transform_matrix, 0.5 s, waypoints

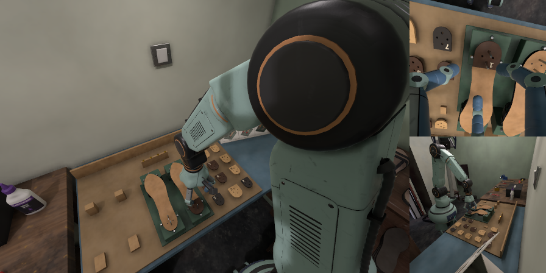R 335 30 106, -1 0 -100, 33 94 0, 65, tips 0 -40 146, 35 20 147, -35 20 146. Base. Camera 42 167 676, 63 -38 -68, -52 -86 0
matrix: -0.943 0.332 -0.007 0.335 0.332 0.943 0.001 0.030 0.007 -0.001 -1.000 0.106; gripper: 0.065; thumb: 0.000 -0.040 0.146; index: 0.035 0.020 0.147; middle: -0.035 0.020 0.146
base: 0.000 0.000 0.000

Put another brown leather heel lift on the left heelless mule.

matrix: -0.972 0.236 -0.004 0.519 0.236 0.972 0.001 -0.065 0.004 0.000 -1.000 0.110; thumb: 0.000 -0.041 0.146
